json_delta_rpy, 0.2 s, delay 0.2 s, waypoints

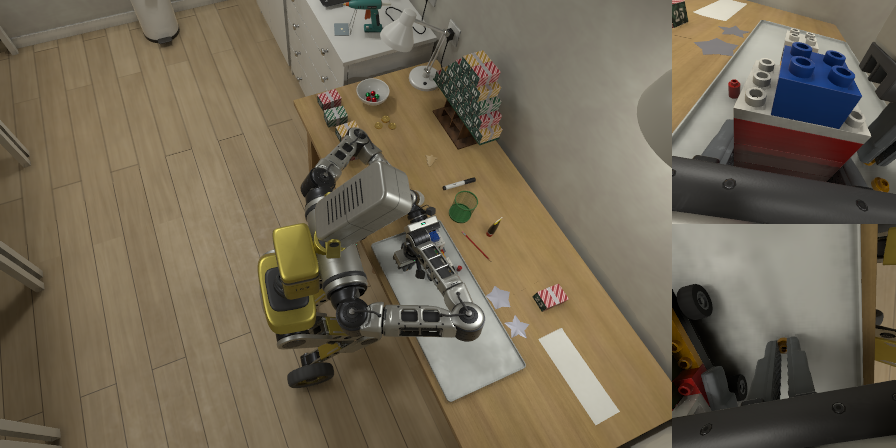R 301 -32 29, 0 0 -100, -99 -15 0, 8. L 401 -10 41, 14 -94 -31, -99 -15 0, 64. Base. Camera -115 -569 1454, 14 46 -88, 97 -24 2

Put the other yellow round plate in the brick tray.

{"right": {"position": {"x": 0.0, "y": -0.1, "z": -4.3}, "rotation": {"roll": 0.0, "pitch": 0.3, "yaw": 0.5}, "grip": 0.00}, "left": {"position": {"x": -0.4, "y": 0.0, "z": 0.1}, "rotation": {"roll": 0.0, "pitch": 0.2, "yaw": 0.5}, "grip": 0.49}, "base": {"forward": -0.3, "left": 0.1, "turn_left": 0.0}}
